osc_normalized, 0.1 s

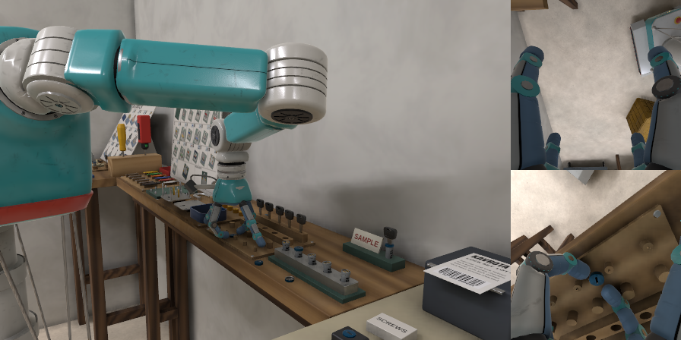R 374 -279 2, 0 -1 -100, 99 -16 0, 22, tips 0 -17 111, 96 0 108, 0 18 111, -92 0 112. L 269 502 236, 0 0 -100, 42 -91 0, 126, tips 0 73 123, 73 0 123, 0 -73 123, -73 0 123. Base. Camera -240 -864 294, 75 64 -18, 65 -76 0

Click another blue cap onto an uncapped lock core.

[0.000, 0.000, 0.000, 0.000, 0.000, 0.000, 0.64, 0.000, 0.000, 0.000, 0.000, 0.000, 0.000, 0.000, 0.000, 0.000, 0.000, 0.000, 0.000, 0.000, 0.000, 0.000, 0.000, 0.000, 0.000, -1.00, 0.000, 0.000, 0.000, 0.000, 0.000, 0.000, 0.000, 0.000, 0.000, 0.000, 0.000, 0.000, 0.000, 0.000, 0.000]
